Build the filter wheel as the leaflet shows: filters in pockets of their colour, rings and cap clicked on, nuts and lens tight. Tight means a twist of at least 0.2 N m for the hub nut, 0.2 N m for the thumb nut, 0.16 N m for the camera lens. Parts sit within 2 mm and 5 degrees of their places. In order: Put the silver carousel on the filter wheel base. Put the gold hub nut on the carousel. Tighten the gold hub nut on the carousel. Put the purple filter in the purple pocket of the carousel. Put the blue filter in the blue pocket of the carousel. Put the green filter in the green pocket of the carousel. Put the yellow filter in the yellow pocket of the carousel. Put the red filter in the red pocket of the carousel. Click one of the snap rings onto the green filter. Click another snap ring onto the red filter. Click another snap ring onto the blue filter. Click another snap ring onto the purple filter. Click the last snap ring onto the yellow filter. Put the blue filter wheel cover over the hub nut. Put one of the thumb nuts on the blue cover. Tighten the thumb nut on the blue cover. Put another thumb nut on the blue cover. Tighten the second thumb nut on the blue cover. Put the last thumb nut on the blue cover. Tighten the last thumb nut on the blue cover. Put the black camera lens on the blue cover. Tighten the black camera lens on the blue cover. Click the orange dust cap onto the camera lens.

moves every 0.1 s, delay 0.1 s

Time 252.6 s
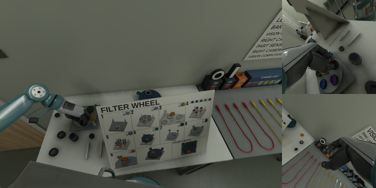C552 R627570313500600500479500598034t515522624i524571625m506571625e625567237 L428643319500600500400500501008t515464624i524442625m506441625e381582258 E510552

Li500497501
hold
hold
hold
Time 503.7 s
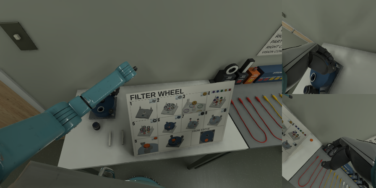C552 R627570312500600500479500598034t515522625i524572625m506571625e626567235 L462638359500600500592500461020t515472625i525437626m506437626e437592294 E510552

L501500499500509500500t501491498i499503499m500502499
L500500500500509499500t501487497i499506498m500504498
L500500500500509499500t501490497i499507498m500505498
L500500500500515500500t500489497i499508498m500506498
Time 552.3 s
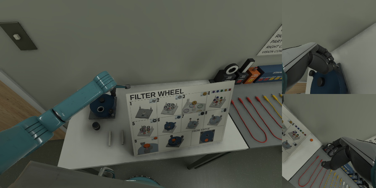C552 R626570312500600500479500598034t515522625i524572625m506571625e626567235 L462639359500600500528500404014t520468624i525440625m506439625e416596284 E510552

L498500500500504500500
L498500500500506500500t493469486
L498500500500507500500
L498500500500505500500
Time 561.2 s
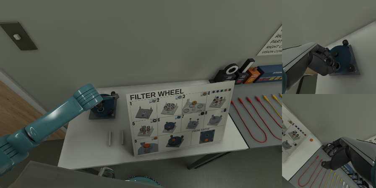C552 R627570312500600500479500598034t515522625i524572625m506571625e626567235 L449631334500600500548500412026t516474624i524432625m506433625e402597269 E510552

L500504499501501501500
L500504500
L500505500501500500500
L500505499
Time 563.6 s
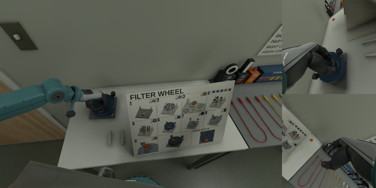C552 R626570312500600500479500598034t515522625i524572625m506571625e626567235 L448634334501600501419502441026t515474624i524433625m506433625e377568272 E510552

L499501501500539500500
L499502501500545500500
L499502502500553499500
L500502502499558499500
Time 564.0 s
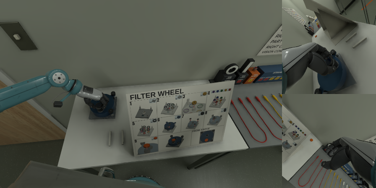C552 R626570312500600500479500598034t515522625i524572625m506571625e626567235 L448634334502600500400502496026t516473624i524432625m506433625e384570280 E510552

L500501501499559500500e543504541
L501501501500559501500
L501501501500559501500e545493535
L501501501500559500500
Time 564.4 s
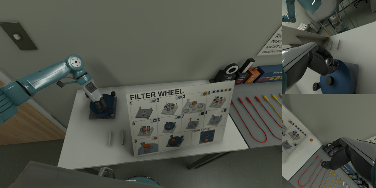C552 R626570312500600500480500598034t515522625i524572625m506571625e626567235 L448634334502600498431502573026t516473624i524432625m506433625e401573296 E510552

L501501501500559500500e536488525
L502501500500559501500e529479524
L502501500500558501500e523473521
L501500500499542501500e516479514
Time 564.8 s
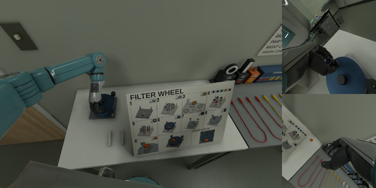C552 R627570312500600500479500598034t515522625i524572625m506571625e626568235 L449635334500600498510502599026t516473624i524432625m506433625e415567307 E510552

L500498500499519501500
hold
hold
hold
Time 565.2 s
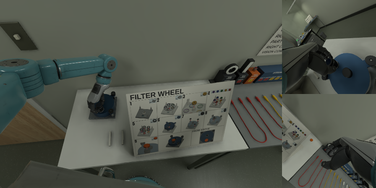C552 R627570312500600500479500598034t515522625i524572625m506571625e626567235 L449634334499600498546503589026t516473624i524432625m506432625e419562310 E510552

L500500500501499499500t500489497i498507498m500506498
L499501500502496499500t500497500i500502500m500502500
L499501500502488499500t500501500i500499500m500499500
L500501500501478500500t501501500i500498500m500499500
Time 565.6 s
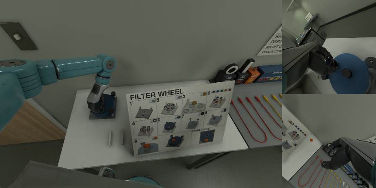C552 R627570312500600500479500598034t515522625i524572625m506571625e626568235 L449635334500600499542501591028t515475624i524432625m506432625e418562310 E510552

L500501500500463500500t501501500i500497500m500498500
L500500500500450500500t501502500i500497500m500498500e478503490
L499500500500443500500t500503500i500497500m500497500
L499500500500441500500i500499500
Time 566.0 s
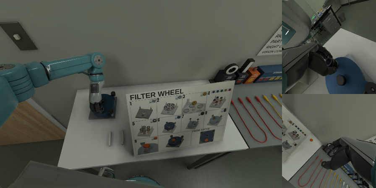C552 R626570312500600500479500598034t515522625i524572625m506571625e626567235 L449635334499600500483500599032t516477624i524429625m506429625e412563307 E510552

L499500500500441500500e458499474
L499500500501441499500i500499500m500499500
L500500499501442499500t500501500
L500500499500443499500e461489466
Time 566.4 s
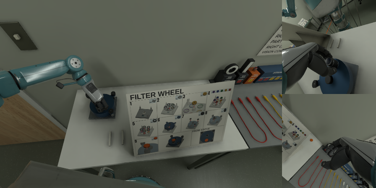C552 R627570312500600500479500598034t515522625i524572625m506571625e626567235 L448635334499600500414499550036t515479624i524427625m506427625e395563297 E510552

L500499499500448499500
L500500499501454500500
L500500499501459500500
L500500499501464499500
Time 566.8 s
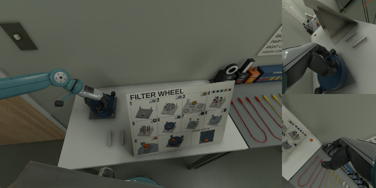C552 R627570312500600500479500598034t515522625i524572625m506571625e626568235 L448635334498600499402498479037t515479624i524427625m506427625e382559285 E510552

L501500499500467499500
L501500499500468499500
L501500499500468500500
L501500499500466500500
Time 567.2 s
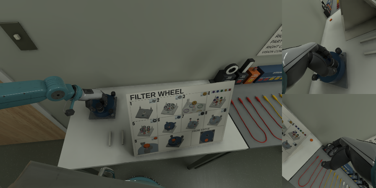C552 R627570312500600500479500598034t515522625i524572625m506571625e626567235 L448635334499600499424499435037t515479624i524427625m506427625e377557280 E510552

L501500500501464500500
L500499501501461500500
L500499502501453500500
L501500501501445501500
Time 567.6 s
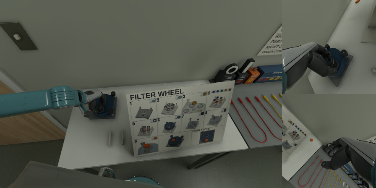C552 R627570312500600500479500598034t515522625i524572625m506571625e626567235 L448635334500600499469499405037t515479624i524427625m506427625e378562278 E510552

L501500501501441501500
L500500501500440501500e542538520
L500500500500441501500
L501500499500449501500
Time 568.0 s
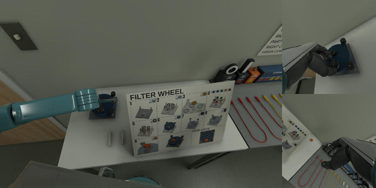C552 R627570312500600500480500598034t515522625i524572625m506571625e626568235 L448635334501600500552499415037t515479624i524427625m506427625e391578284 E510552

L501501498499470501500
L501501499499490501500
hold
L500500500500500501500
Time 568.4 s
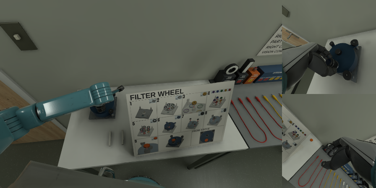C552 R627570312500600500479500598034t515522625i524572625m506571625e626568235 L449635334500600500580500440037t515479624i524427625m506427625e403586287 E510552

hold
hold
L500501500500504500500t500496500i500503500m500504500
L500501500500509500500t500495500i500509500m500505500
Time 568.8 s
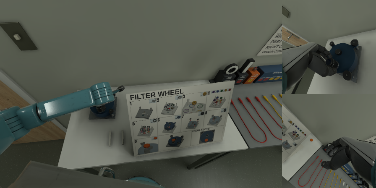C552 R627570312500600500479500598034t515522625i524572625m506571625e626568235 L449635334500600500580500439037t515479624i524427625m506427625e403586287 E510552

L500500500500517500500i500510500m500505500
L499500500499525500500t500499500i499504500m500505500e478484496
L499500500499539500500i499500500m500503500
L500500500499551499500t500495499i499502499m500501499
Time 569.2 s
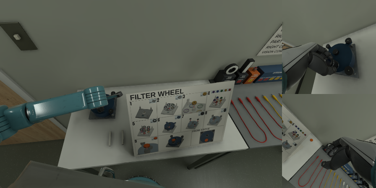C552 R627570312500600500479500598034t515522625i524572625m506571625e626568235 L448635334499600500558500418029t516477624i524433626m506433626e397582286 E510552

L500500499500556499500t500490498i499505499m500502499
L500500499500557499500t500487497i499506498m500504498
L499500500499554499500
L499500500499551499500i499508498m500505498e483467496
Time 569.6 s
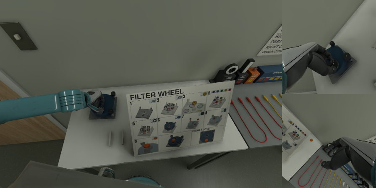C552 R627570312500600500479500598034t515522625i524572625m506571625e626568235 L449635334499600499480499402027t516475624i524432625m506433625e382569279 E510552

L499500500500544499500t499489498e491470504
L499500500500535498500e497475509
L499500500499529499500e501479512
L499500500499528500500e504482514
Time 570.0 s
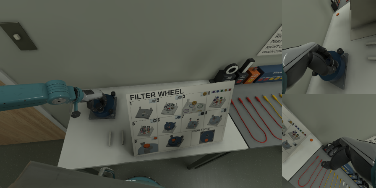C552 R626570312500600500480500598034t515522625i524572625m506571625e626567235 L449635334500600500428500430027t515474624i524432625m506432625e377556280 E510552

L499500501500528500500
L499500501500527500500
L499500501500527500500
L499500501500528500500e509503511
